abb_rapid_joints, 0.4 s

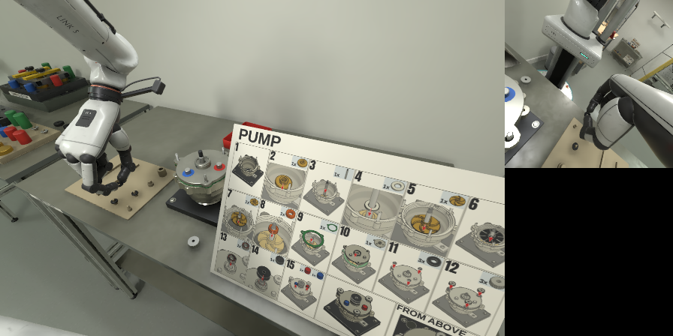R joints -19 36 93 -18 107 165, 464 187 956, -6 1 -100, -99 11 6, 1, tips 25 49 154, 26 80 157, 9 64 89, -14 60 80, -31 60 72. Torso joints 586. Camera 136 -216 1321, 76 17 -63, 18 -98 -5
MoveAbsJ [-18.9,36.2,92.8,-18.0,107.3,164.6], vmax, fine, tool0;
g_MoveTo 1.3;
Set_thumb [24.6,49.2,154.4];
Set_index [25.8,79.8,156.8];
Set_middle [9.2,63.9,89.2];
Set_ring [-13.9,60.1,79.7];
Set_little [-31.0,59.5,72.4];
Set_torso [585.7];

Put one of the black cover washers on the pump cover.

MoveAbsJ [-14.4,30.3,94.3,-23.8,114.9,160.2], vmax, fine, tool0;
g_MoveTo 0.0;
Set_thumb [25.2,53.8,152.6];
Set_index [27.0,75.7,154.6];
Set_middle [9.2,64.0,89.1];
Set_ring [-14.1,60.4,79.3];
Set_little [-30.4,59.5,72.4];
